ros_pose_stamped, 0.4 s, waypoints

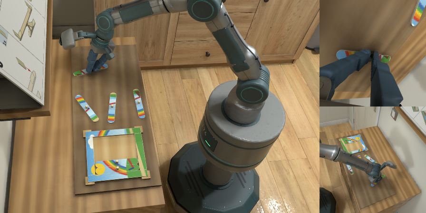R 608 -318 27, 34 5 -94, 93 12 34, 8. Camera 800 729 1143, -29 -55 -78, -94 34 10
pose: {position: {x: 0.6081, y: -0.3185, z: 0.0272}, orientation: {x: 0.652, y: 0.738, z: 0.131, w: 0.113}}
gripper: {position: 0.0080}

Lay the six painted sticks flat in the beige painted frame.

pose: {position: {x: 0.6074, y: -0.3141, z: 0.0427}, orientation: {x: 0.652, y: 0.738, z: 0.131, w: 0.113}}
